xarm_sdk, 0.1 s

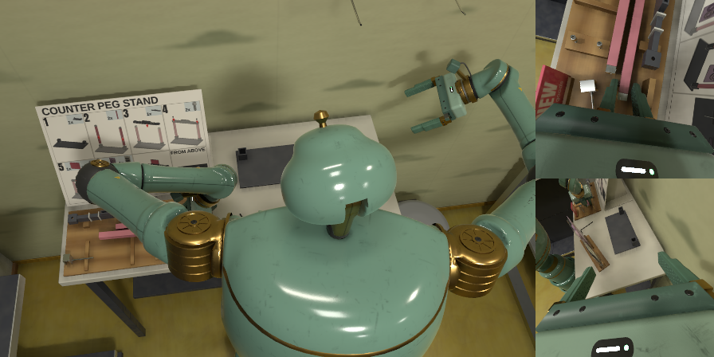R 543 -237 230, -4 82 -57, 100 5 0, 110. L 299 362 27, -11 56 -82, 98 19 0, 25. Base. Camera -277 90 1232, 51 3 -86, 6 -100 0
right.set_servo_cartesian([543.3, -236.6, 229.8, -179.8, -55.0, 93.0])
right.set_gripper_position(850)
left.set_servo_cartesian([299.2, 362.3, 26.7, 179.9, -34.9, 100.9])
left.set_gripper_position(191)
base.move(0.0, 0.0, 0.0)

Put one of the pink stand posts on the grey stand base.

right.set_servo_cartesian([543.4, -236.6, 229.8, -179.8, -55.0, 93.0])
left.set_servo_cartesian([299.5, 362.3, 26.3, 179.9, -34.9, 100.9])
left.set_gripper_position(0)
base.move(-0.1, 0.1, 0.0)
